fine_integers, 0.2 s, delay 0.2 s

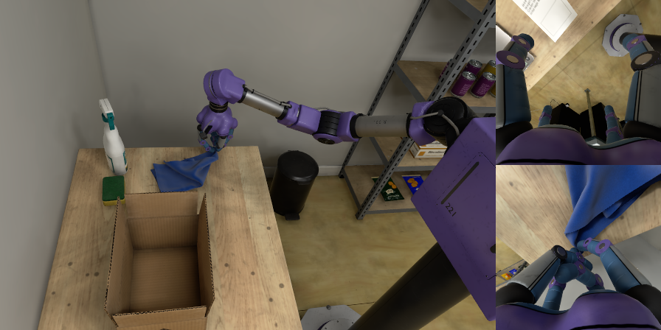R 589 -577 52, 0 2 -100, 21 -98 -2, 0, tips 0 22 144, 10 0 178, 0 -24 103, -11 0 179. L 444 406 299, 0 0 -100, 0 -100 0, 195, tips 0 110 179, 110 0 179, 0 -110 179, -110 0 179. Camera 781 300 940, -24 -64 -73, -97 21 13
58877,-57675,5165,-31078,-3328,1,0,0,2202,14399,1043,-9,17832,-1,-2428,10325,-1089,-11,17863,44414,40554,29856,31395,0,13,19540,0,10978,17881,10986,0,17877,2,-10986,17877,-10986,-5,17877

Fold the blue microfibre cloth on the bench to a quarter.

58028,-58128,3023,-31261,-3777,41,27,0,2793,13605,485,-14,17608,-1,-2469,10966,-575,4,17611,44408,40560,29862,31420,1,6,19540,0,10979,17881,10987,0,17877,2,-10986,17877,-10987,-4,17877
